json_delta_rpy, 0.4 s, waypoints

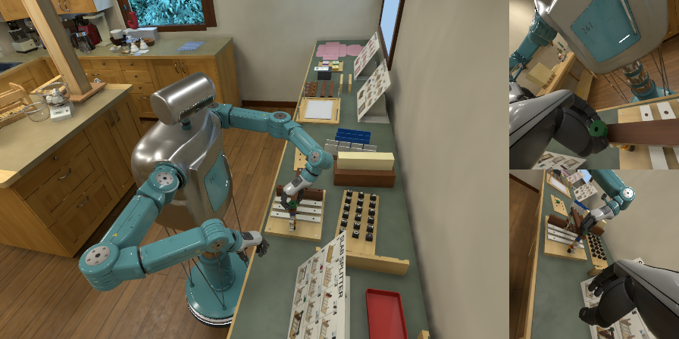R 358 -310 1074, 0 0 -100, 71 70 0, 33, tips 15 23 124, 22 70 125, 4 71 125. L 446 -26 1039, -1 -1 -100, 82 58 -1, 26, tips 16 -26 124, 21 -68 125, 4 -67 125. Base. Camera 582 -832 1893, -25 73 -63, 96 25 -9

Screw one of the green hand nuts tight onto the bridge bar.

{"right": {"position": {"x": 0.0, "y": 0.6, "z": 0.4}, "rotation": {"roll": -0.2, "pitch": 0.1, "yaw": -0.1}, "grip": 0.33, "thumb": {"thumb_x": -0.2, "thumb_y": 0.2, "thumb_z": -0.4}, "index": {"index_x": 0.1, "index_y": -0.8, "index_z": 0.5}, "middle": {"middle_x": -0.2, "middle_y": 0.0, "middle_z": -0.5}}, "left": {"position": {"x": 0.3, "y": 1.5, "z": -1.0}, "rotation": {"roll": 0.0, "pitch": -0.4, "yaw": -33.0}, "grip": 0.12, "thumb": {"thumb_x": 3.1, "thumb_y": -20.1, "thumb_z": -5.2}, "index": {"index_x": -0.9, "index_y": 15.3, "index_z": -4.5}, "middle": {"middle_x": 0.1, "middle_y": 4.8, "middle_z": -1.4}}, "base": {"forward": 0.1, "left": -0.1, "turn_left": 0.0}}
